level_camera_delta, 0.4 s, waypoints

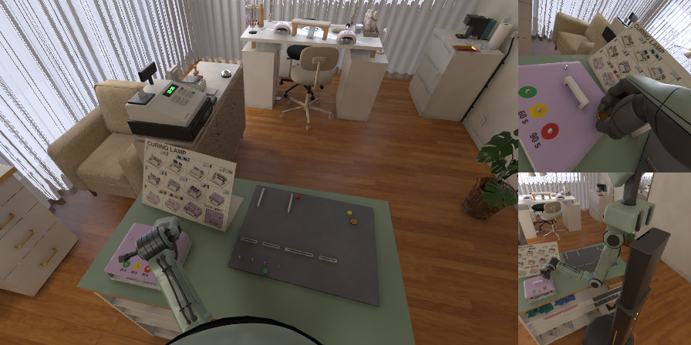R -315 812 435, -1 100 3, -24 -3 97, 17, tips 19 39 148, 30 76 149, 8 75 150, -13 50 69. Base. Camera 921, 0 72 70, 100 0 0

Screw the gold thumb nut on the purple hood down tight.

R498500500500564499485t502513496i499493498m500493497r500501499 B500500500
